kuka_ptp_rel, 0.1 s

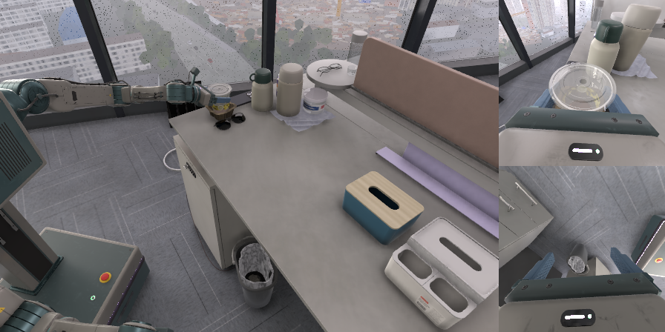R joints 43 5 75 17 -110 84, 722 -245 684, 14 20 -97, -97 -15 -17, 110. L joints 9 61 112 4 -82 65, 570 649 843, 57 72 -40, 79 -62 0, 84. Torso joints 516. Camera 945 -404 1503, -17 70 -69, 97 23 -1

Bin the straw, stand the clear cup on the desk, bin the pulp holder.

L: PTP_REL {A1 1.63, A2 0.16, A3 -1.24, A4 3.10, A5 -0.93, A6 -1.46}
L: GRIP(80.0)
